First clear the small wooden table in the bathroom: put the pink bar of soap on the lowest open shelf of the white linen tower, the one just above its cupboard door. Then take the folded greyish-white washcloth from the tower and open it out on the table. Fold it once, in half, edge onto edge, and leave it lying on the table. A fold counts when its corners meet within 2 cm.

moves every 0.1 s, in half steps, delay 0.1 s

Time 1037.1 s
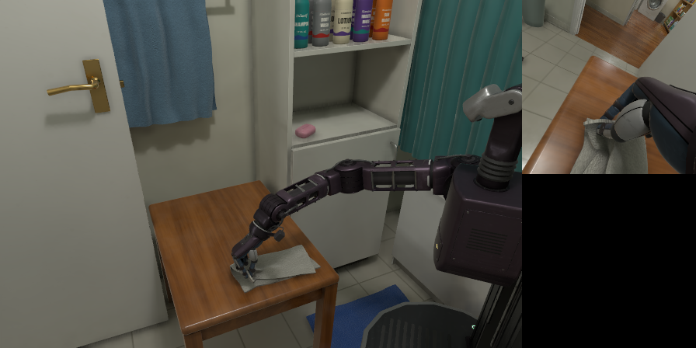C529 R491688444509597479403504477000t512529605i514542605m505537553r491536547l482535543e567639494

R501508497510498502500
R502508499510500502500
R503510497510500502500
R501510497510498502500
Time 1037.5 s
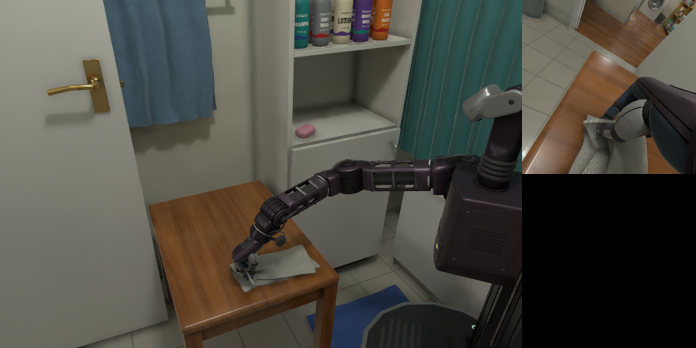C529 R492690444507599486403504476000t512529605i514542605m505537553r491536547l482535543e567639493

R501510497510498502500
R501510502510498502500
R502510504509500500500
R500510504509500500500
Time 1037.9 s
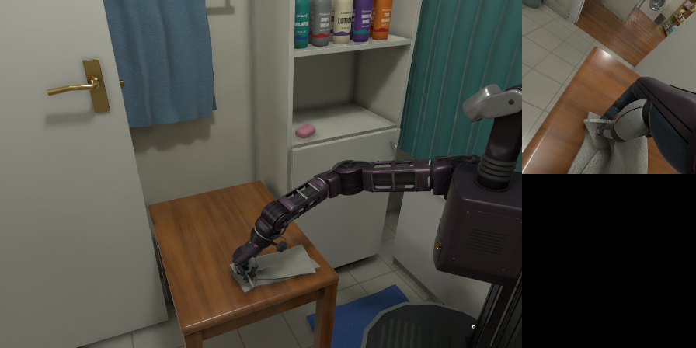C529 R492692444506600493403504476000t512529605i514542605m505537553r491536547l482535543e566639491

R497508503509500500500
R499506503
hold
R502500499
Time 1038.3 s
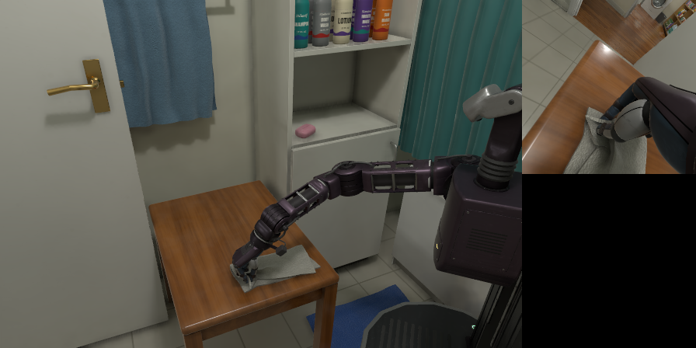C529 R491694445506600498403505476000t512529605i514542605m505537553r491536547l482535543e566639490

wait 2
R498490496498500501500
R495484494494502501500
R492478493491502500500
R492480493489502500500
